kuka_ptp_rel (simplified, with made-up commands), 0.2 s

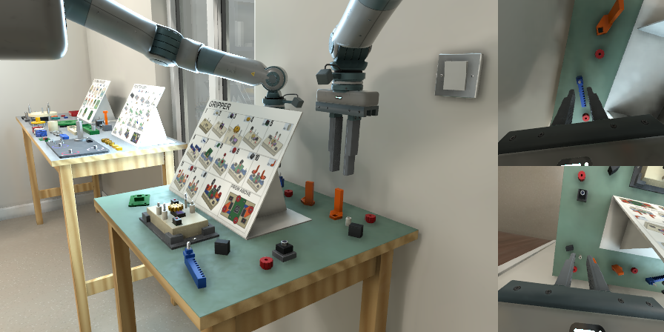R joints 87 38 -112 93 -94 66 -126, 626 -242 149, -1 1 -100, -4 100 1, 28. L joints 68 16 -88 60 -107 75 -21, 712 108 67, 0 -1 -100, -92 -39 0, 30. Torso joints 914. Base. Camera -1 -801 367, 55 80 -25, 83 -56 0

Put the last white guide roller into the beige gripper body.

R: PTP_REL {A1 -3.76, A2 -2.87, A3 0.24, A4 -6.83, A5 -0.20, A6 -2.27, A7 -3.17}
L: PTP_REL {A1 0.00, A2 0.04, A3 -0.01, A4 0.09, A5 -0.02, A6 0.00, A7 0.06}
